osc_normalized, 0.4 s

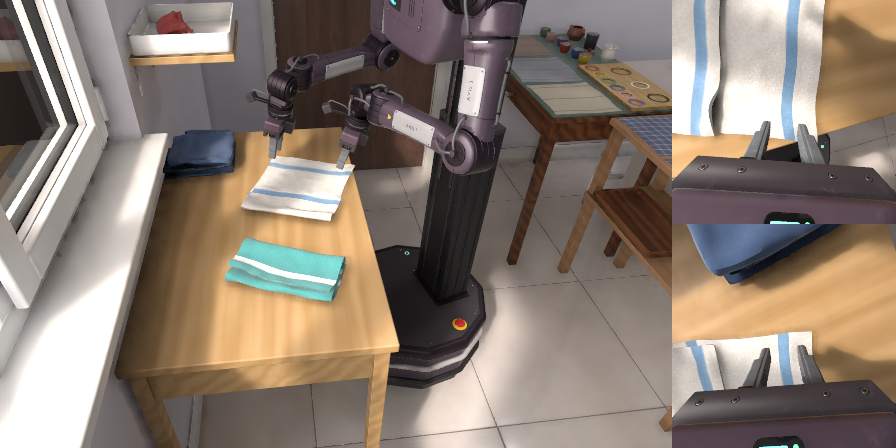R 403 -204 816, 14 -11 -98, -59 -81 1, 36. L 241 -84 815, 23 -17 -96, -58 -81 0, 36. Base. Camera 707 1032 1577, -29 -72 -64, -93 37 0

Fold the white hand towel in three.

[-0.046, -0.073, -0.027, 0.008, 0.007, 0.002, 0.29, -0.054, -0.065, -0.026, 0.014, 0.014, -0.001, 0.29, 0.000, 0.000, 0.000]
